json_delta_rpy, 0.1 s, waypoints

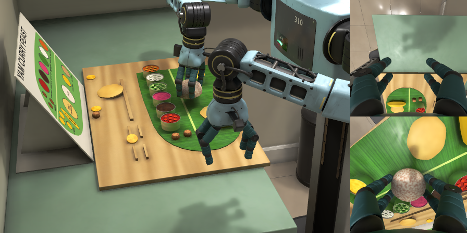R 364 -130 67, 8 -5 -100, 63 77 2, 59, tips 19 -38 131, 19 37 131, -19 37 131, -19 -37 131. L 449 290 129, 0 0 -100, 99 -17 0, 69, tips 18 43 131, 19 -43 131, -19 -43 131, -19 42 131. Base. Camera 911 1238 843, -29 -81 -51, -93 36 -3

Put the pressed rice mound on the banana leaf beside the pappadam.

{"right": {"position": {"x": -53.9, "y": -14.3, "z": -20.2}, "rotation": {"roll": -0.3, "pitch": 1.2, "yaw": -14.8}, "grip": 0.40, "thumb": {"thumb_x": -0.3, "thumb_y": 6.8, "thumb_z": -0.4}, "index": {"index_x": 0.0, "index_y": -12.2, "index_z": -1.8}, "middle": {"middle_x": 0.0, "middle_y": -12.8, "middle_z": -2.0}, "ring": {"ring_x": 0.0, "ring_y": 11.0, "ring_z": -0.8}}, "left": {"position": {"x": 0.2, "y": 0.5, "z": -0.3}, "rotation": {"roll": -0.6, "pitch": -0.1, "yaw": 0.5}, "thumb": {"thumb_x": 0.9, "thumb_y": 0.2, "thumb_z": 0.0}, "index": {"index_x": 0.0, "index_y": -0.4, "index_z": 0.0}, "middle": {"middle_x": 0.0, "middle_y": -0.5, "middle_z": -0.1}, "ring": {"ring_x": 0.0, "ring_y": 1.0, "ring_z": -0.1}}, "base": {"forward": 0.6, "left": 0.8, "turn_left": 0.0}}
